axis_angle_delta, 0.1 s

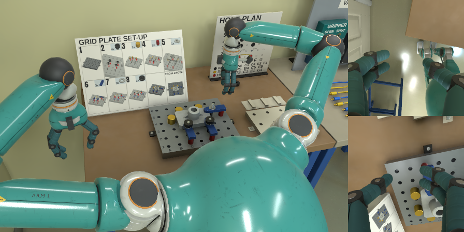R 457 -299 126, -1 1 -100, -92 40 1, 43, tips 0 -31 145, 12 30 147, -12 30 147. L 339 299 188, 0 0 -100, -10 -99 0, 54, tips 0 36 145, 12 -34 146, -12 -35 146. Base. Camera -269 360 787, 65 -39 -65, -49 -87 3

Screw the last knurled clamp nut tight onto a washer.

right position: 3.2 -4.3 -0.1; rotation: -0.02 -0.04 1.00 9.5; gripper: 4.4; thumb: 0.0 0.0 0.0; index: 0.0 0.0 0.0; middle: 0.0 0.1 0.0
left position: 0.0 0.0 0.0; gripper: 5.4; thumb: 0.0 0.1 0.0; index: 0.0 0.0 0.0; middle: 0.0 -0.1 0.0
base: 0.0 0.0 0.0
